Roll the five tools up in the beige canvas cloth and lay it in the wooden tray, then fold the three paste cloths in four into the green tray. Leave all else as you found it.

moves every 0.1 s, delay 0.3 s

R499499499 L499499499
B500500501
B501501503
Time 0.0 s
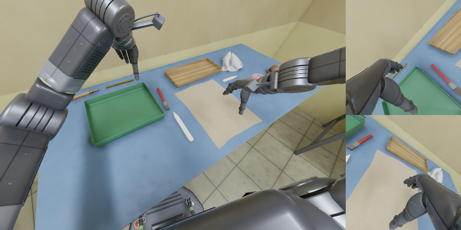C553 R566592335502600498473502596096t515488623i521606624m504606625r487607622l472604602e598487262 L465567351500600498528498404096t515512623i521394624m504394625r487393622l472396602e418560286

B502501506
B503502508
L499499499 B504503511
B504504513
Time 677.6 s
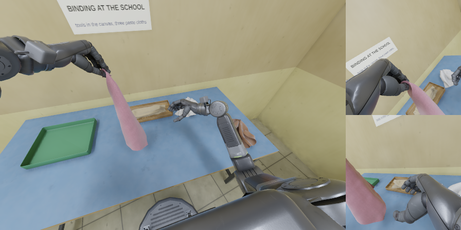C546 R498610353422559478464487592060t515509624i521584625m504584626r488585622l472587609e573626276 L443547337528587540474547416000t514460626i521448626m503450626r488453621l472451609e377569262

R499506499497501503500 L501499496500517499500
R499507499496501504500 L502499496500517500500
R498507499496501504500 L501499495500517500500
R498508499497501504500 L501498495500517500500
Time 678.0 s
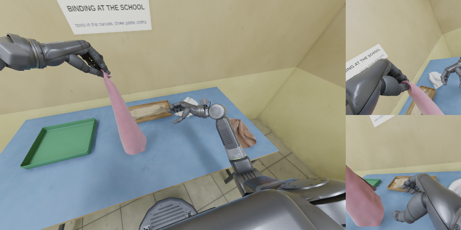C546 R497613352420555476465489593060t515509624i521584625m504584626r488585622l472587609e572627274 L443547335536587533456547423000t514460626i521448626m503450626r488453621l472451609e377571261

R497507498497501503500 L501499494500517500500
R496508498497501503500 L502499494500516500500
R495509498497501503500 L502499494500516500500
R494509497497501503500 L502498494500517500500
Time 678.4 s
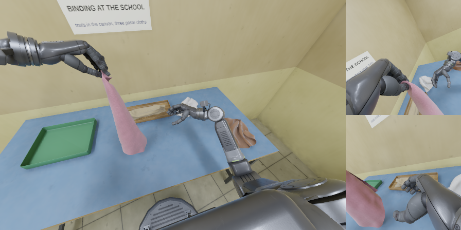C546 R496616352417549475467491594060t515509624i521584625m504584626r488585622l472587609e570628272 L443547333543587524440547436000t514460626i521448626m503450626r488453621l472451609e379572264

R494508497497501503500 L501498494500517500500
R494508497496501503500 L502499495500517500500
R495509497496501503500 L502500495500516500500
R495509497497501503500 L502499494500516500500
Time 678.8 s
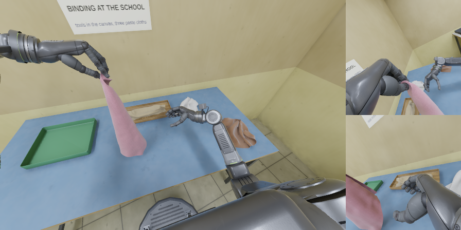C546 R494620352415545474468494594060t515509624i521584625m504584626r488585622l472587609e568629270 L444547331547587515428547449000t514460626i521448626m503450626r488453621l472451609e382572267

R495509497497501503500 L502499494500516500500
R495507497497501503500 L502499495500515501500
R495506497497501503500 L502499496500512501500
R497504498 L502498497500509500500
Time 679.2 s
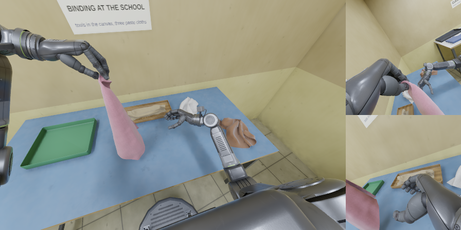C546 R491624351412540473469498595060t515509624i521584625m504584626r488585622l472587609e566631268 L444547329550587503418548469000t514460626i521447626m503449626r488453621l472451609e387571273

R498503498499501501500 L501499497500506500500
hold
hold
hold
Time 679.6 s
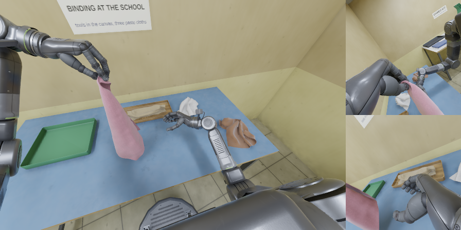C546 R490626350411536472470500596060t515509624i521584625m504584626r488585622l472587609e564631266 L445547328549587495414548482000t514460626i521447626m503449626r488453621l472451609e390569276

L501499499500501500500
hold
hold
hold
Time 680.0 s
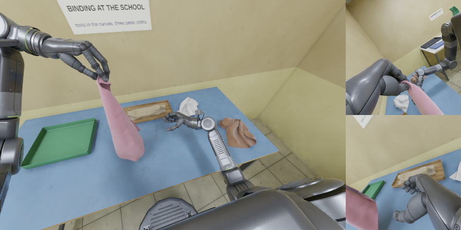C546 R489626350411536473471500596060t515509624i521584625m504584626r488585622l472587609e564632266 L445547328549587494414547483000t514460626i521447626m503449626r488453621l472451609e390569276

hold
hold
hold
R485496496499500504500t500507500i500494500m500494499r500495500l500494500e498500501
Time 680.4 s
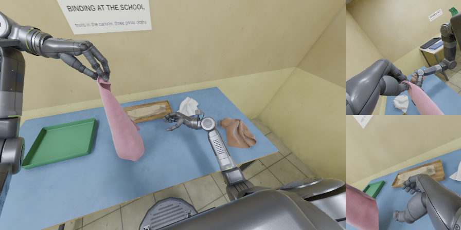C546 R489626350411536473471500596060t515509624i521584625m504584626r488585622l472587609e564632266 L445547328549587494413548484000t514460626i521447626m503449626r488453621l472451609e390569276

R470493493498500508500t500512500i500488500m500488499r500489500l500489500e493501501
R460492491497500510500t500513500i500488500m500488500r500488500l500488500e492501502
R459492491497500510500t500511500i500489500m500490500r500489500l500490500e494500505
R460492490498500510500t500502500i500499500m501500500e497498507
R464493490498500509500i500499500m500498500r500498500l500499500e498498507
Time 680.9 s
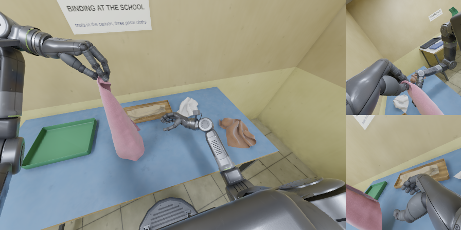C546 R482625349409529472471500596044t515517624i521576625m504576625r488578622l472579609e562632266 L445547328549587494413547484000t514460626i521447626m503449626r488453621l472451609e390569276

R478496494498501506500t500502500i500498500m500498500r500499500l500499500e498499505
R492498497t501505499m500497500
Rt500502500i500499500
Rt500503500i500499500m500499500
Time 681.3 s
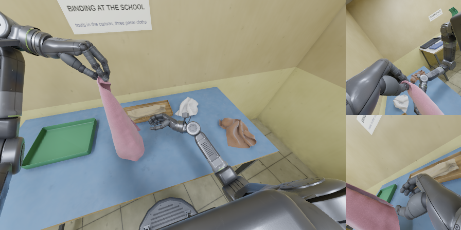C546 R467622345406517471471500596035t515522624i521571625m504571625r488570622l472572609e561631269 L445547328549587494413548484000t514460626i521447626m503449626r488453621l472451609e391569276

Rt500507499i500496500m500498500
R496499498t500502500i500499500m500499500
R487499495t500498500e501497506
R480498493t500496501i500502500m500501500e499497508
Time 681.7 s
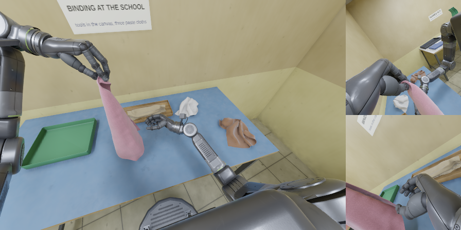C546 R466622345405515472471500596028t515526624i521569625m504569625r488569622l472571609e561631269 L445547328549587494413548484000t514460626i521447626m503449626r488453621l472451609e391569276

R479499493e497497508
R478499493e495498508
R478500492e494498508
R483500493
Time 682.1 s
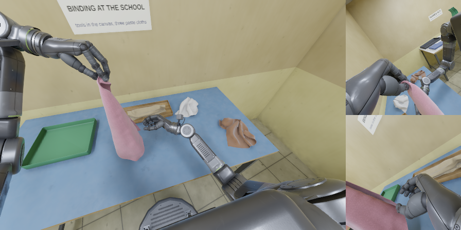C546 R460622343405515472471500596027t515526624i521568625m504568625r488569622l472571609e560631271 L445547328549587494413548484000t514460626i521447626m503449626r488453621l472451609e391569276

R491499496
hold
hold
hold
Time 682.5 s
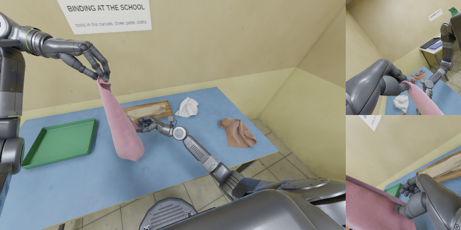C546 R453622341405515472471500596028t515525625i521568625m504569625r488569622l472571609e558630272 L445547328549587494413548484000t514460626i521447626m503449626r488453621l472451609e391569276

hold
hold
R502499500
hold
hold
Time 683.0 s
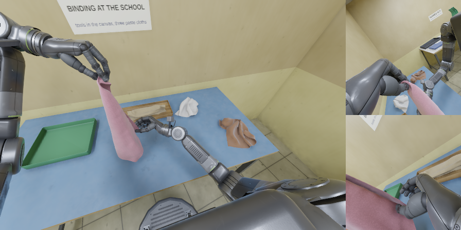C546 R452622341405515472471500596028t515525625i521568625m504569625r488569622l472571609e558630273 L445547328549587494413548484000t514460626i521447626m503449626r488453621l472451609e391569276

R501499499
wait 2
Rt500506500i500495500m500495500r500494500l500495500
hold
Rt500506500i500495500m500495500r500494500l500495500
Rt500505500i500495500m500495500r500494500l500494500
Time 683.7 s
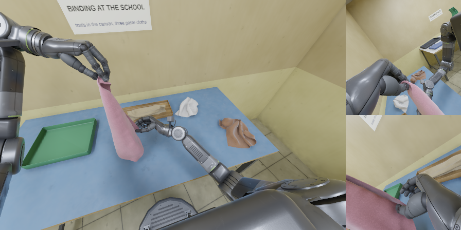C546 R453622341405515472471500596028t515525625i521568625m504568625r488569622l472571609e558630273 L445547328549587494413548484000t514460626i521447626m503449626r488453621l472451609e391569276

Rt500505500i500495500m500495500r500494500l500494500
Rt500505500i500495500m500495500r500494500l501494500
Rt500505500i500495500m500495500r500494499l501494500
Rt500505500i500495500m500495500r500494500l500494500
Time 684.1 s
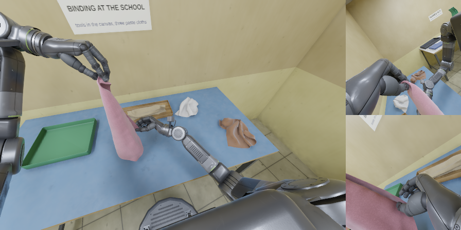C546 R453622341405515472471500596014t515533625i521562625m504562625r488561622l472564609e558630273 L445547328549587494413548484000t514460626i521447626m503449626r488453621l472451609e391569276

Rt500505500i500495500m500495500r500494500l500494500
Rt500506500i500494500m500495500r500495500l500494500
Rt500506500i500494500m500495500r500494500l500494500
Rt500507499i500493498m500494499
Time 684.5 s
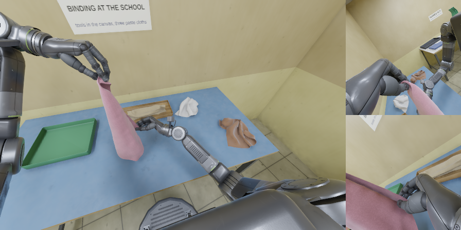C546 R453622341405515472471500596002t515539625i521555626m504556625r488554622l472556610e558630273 L445547328549587494413548484000t514460626i521447626m503449626r488453621l472451609e391569276

Rt500506499m500494499
Rt500509497i499494498m500498499
Rt501515495i499492497m500498498
Rt501521492i499490496m500497497
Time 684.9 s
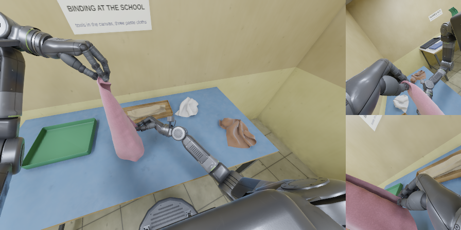C546 R453622341405515472471500596000t515539626i521551626m504551626r488547622l472550610e558630273 L445547328549587494413548484000t514460626i521447626m503449626r488453621l472451609e391569276

Rm500496498
hold
R504498500501500499500 L499500499500497500500
R508496501502500497500 L498501500500494500500
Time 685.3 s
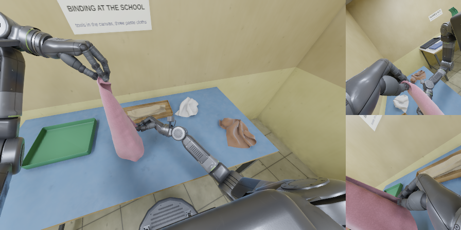C546 R453622341405515472471500596000t515540626i522549625m504550625r488547622l472550610e558630273 L445547328549587494413548484000t514460626i521447626m503449626r488453621l472451609e391569276

R515494503503500495500 L495503500500490500500e488506487
R519491504503500493500 L494505501500487500500e485506484
R522490505503500493500 L492506501500485500500
R522490505503500492500 L493506501500484500500
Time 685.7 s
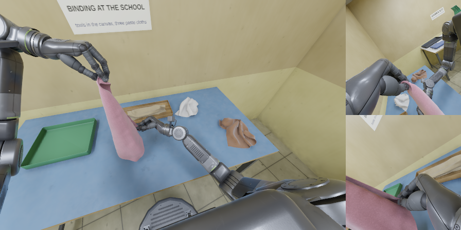C546 R454621342406518472471499596000t515541625i522549625m504549625r488547622l472550610e560630273 L444548328549587496414548480000t514460626i521447626m503449626r488453621l472451609e388570274

R520492505503500493500 L494505501500485500500
R518491505503500494500 L495504501500487500500
R513493503503499495500 L496502500500490500500
R510495502 L497501500500493500500
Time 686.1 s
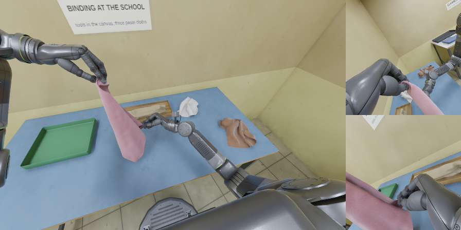C546 R463618344408529473471498596000t515541625i522549625m504549625r488547622l472550610e567628276 L441550329549587506420547463000t514460626i521448626m503449626r488453621l472451609e383573267

R506497500501500498500
R503498499 L500500499
hold
hold
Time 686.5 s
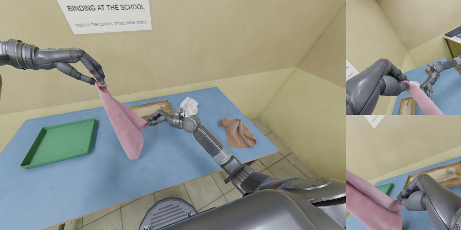C546 R467617346410535474471497596000t515541625i522549625m504549625r488547622l472550610e570626278 L439552330548587512426547453000t514460626i521448626m503450626r488453621l472451609e380575263

hold
hold
hold
L502498499
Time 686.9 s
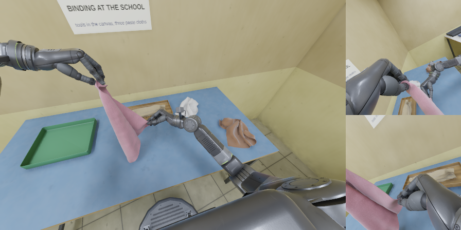C546 R468616345410536474471497596000t515541625i522549625m504549625r488547622l472550610e570626278 L439552330548587512426547453000t514460626i521448626m503450626r488453621l472451609e380575263

hold
hold
hold
hold
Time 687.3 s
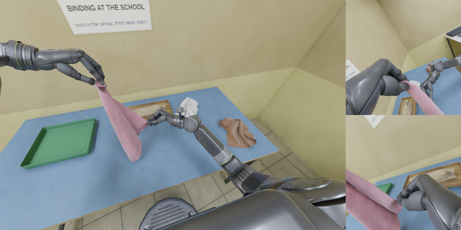C546 R468616345410536474471497596000t515541625i522549625m504549625r488547622l472550610e570626278 L439552330548587512426547453000t514460626i521448626m503450626r488453621l472451609e380575263

hold
R503493501502500497500 L498501499500495501500
R505486503505500493500 L494503499500490502500
R508477505508499488500 L489505499499485503500
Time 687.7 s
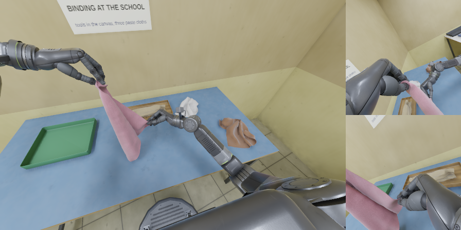C546 R468616345410536474471497596000t515541625i522549625m504549625r488547622l472550610e570626278 L439552330548587512426547453000t514460626i521448626m503450626r488453621l472451609e380575263

R509473505510499485500t502519494 L487505500499482503500
R510470506511499484500 L486506501499480503500
R510471507511499484500 L486506501499480503500
R510470507511499483500 L486506501498480503500
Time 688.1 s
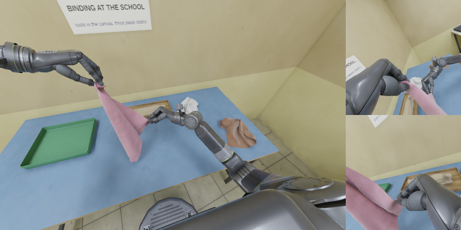C546 R470611347415547477470493595000t515541625i522549625m504549625r488547622l472550610e571623284 L436553330543588518432545442000t514460625i521448626m503450626r488453621l472451609e376575258

R510470506511500483500 L486506502498480504500
R509469505511500484500 L486506502498479504500
R508470505511501484500 L486507502499480504500
R506468504512502484500 L486508501499480505500
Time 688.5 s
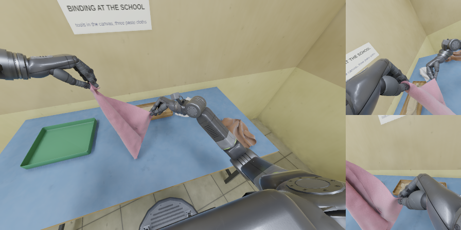C546 R474601350429568485467486593000t514542625i522549625m504550625r488547622l472550610e572614296 L430556331533591527449541424000t514460625i521448626m503450626r488453621l472451609e372574251

R504468504512502484500 L485510502499480505500
R503468504512502485500 L485511502499480506500
R503469504511502485500 L485512503499480506500
R503469504512503484500 L485512503498480506500
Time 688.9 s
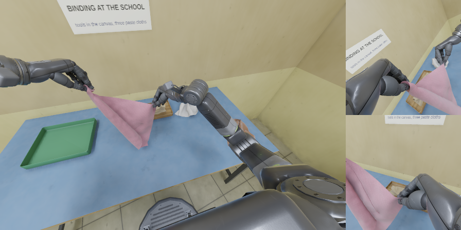C546 R477590353445584498465479591000t514542625i523549625m504550625r488547622l472550610e570604307 L424560333519593532469537412000t514460625i521448626m503450626r488453621l472451609e370572247

R503469504512503484500 L485511503498480505500
R503472504511503486500 L487510502499483505500
R503475503509502488500 L489508502499485505500
R503481501506501492500 L492506501499489504500
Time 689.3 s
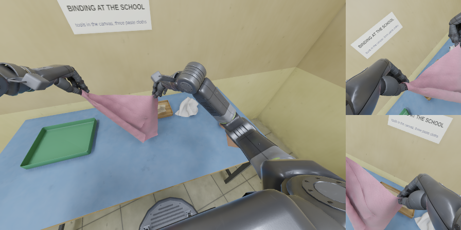C546 R479578356464592514463473589000t514543625i523549625m504550625r488547622l472550610e565592317 L417565334504594533492533406000t514460625i521448626m503450626r488453621l472451609e370571247

R503486500504501494500 L496503500500492503500
L499501500
R502497500501500499500
hold
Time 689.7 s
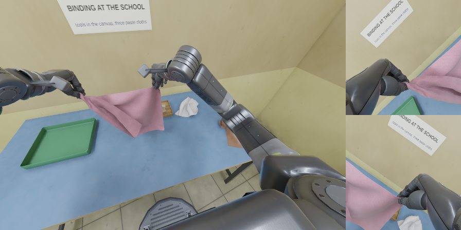C546 R480570357478594524461469587000t514543625i523549625m504550625r488547622l472550610e562585320 L412568335493595532507532406000t514460625i521448626m503450626r488453621l472451609e371571248

R501499499
hold
hold
hold
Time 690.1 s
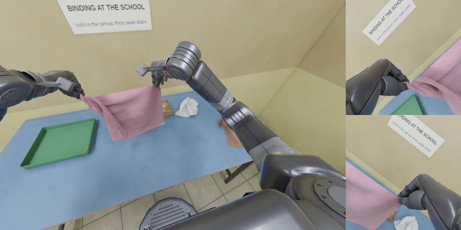C546 R481568358480595526460468586000t514543625i523549625m504550625r488547622l472550610e561583321 L412569335491594532510533406000t514460625i521448626m503450626r488453621l472451609e371572249

hold
hold
hold
hold
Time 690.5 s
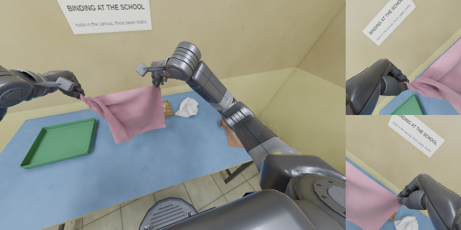C546 R481568358480595526460468586000t514543625i523549625m504550625r488547622l472550610e561583321 L412569335491594532510533406000t514460625i521448626m503450626r488453621l472451609e371572249

hold
hold
hold
hold
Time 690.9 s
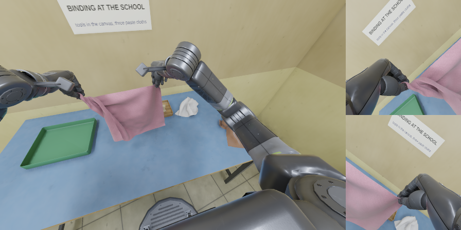C546 R481568358480595526460468586000t514543625i523549625m504550625r488547622l472550610e561583321 L412569335491594532510533406000t514460625i521448626m503450626r488453621l472451609e371572249

hold
hold
hold
hold
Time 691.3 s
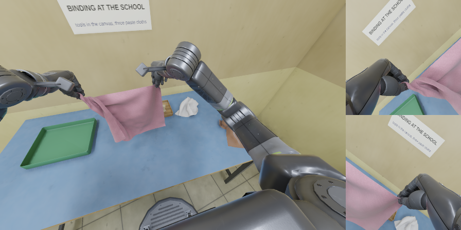C546 R481568358480595526460468586000t514543625i523549625m504550625r488547622l472550610e561583321 L412569335491594532510533406000t514460625i521448626m503450626r488453621l472451609e371572249

hold
hold
hold
hold
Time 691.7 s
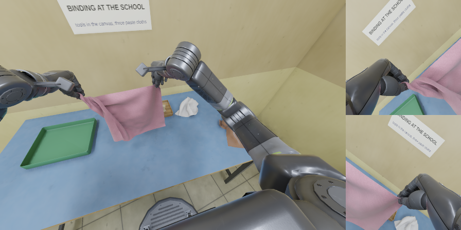C546 R481568358480595526460468586000t514543625i523549625m504550625r488547622l472550610e561583321 L412569335491594532510533406000t514460625i521448626m503450626r488453621l472451609e371572249

hold
hold
hold
hold
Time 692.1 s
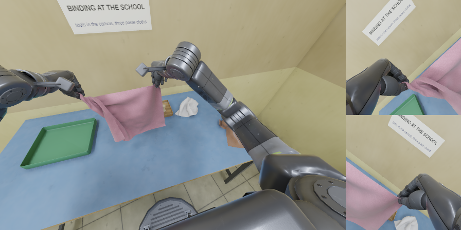C546 R481568358480595526460468586000t514543625i523549625m504550625r488547622l472550610e561583321 L412569335491594532510533406000t514460625i521448626m503450626r488453621l472451609e371572249

hold
hold
hold
hold
hold
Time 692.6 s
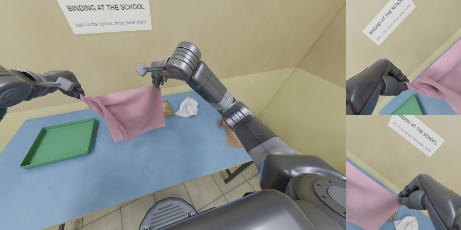C546 R481568358480595526460468586000t514543625i523549625m504550625r488547622l472550610e561583321 L412569335491594532510533406000t514460625i521448626m503450626r488453621l472451609e371572249

hold
R500496499501500499500 L502503499499500496500
R499493498502501499500 L503508499499501491500
R497489496503501499500 L504513499499502486500
R496487494503502498500 L505515499499503483500
R496486494503502498500 L505517498499503480500
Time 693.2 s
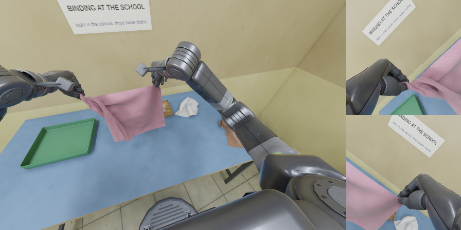C546 R480568358481595526460468586000t514543625i523549625m504550625r488547622l472550610e560582322 L412570335494595531510532406000t514460625i521448626m503450626r488453621l472451609e370573248

R496486495503502498500 L504517498499503480500
R496487496503502498500 L505518498498503480500
R496486495503502498500 L506518499498503480500
R496487495503502498500 L506519500499503480500
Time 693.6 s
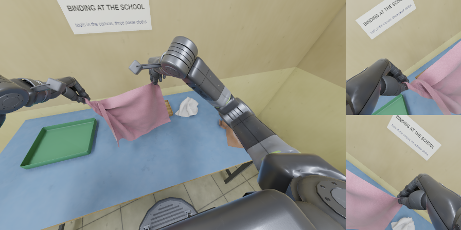C546 R479563356484594531462465586000t514543625i523549625m504550625r488547622l472550610e557579323 L415576335518594529514527405000t514460625i521448626m503450626r488453621l472451609e370578241

R496487495504501498500 L507519500499503480500
R496488495504501497500 L510521500499502481500e502514486
R496488494503502497500 L515523500499501481500
R495488494503502498500 L518526500500500481500
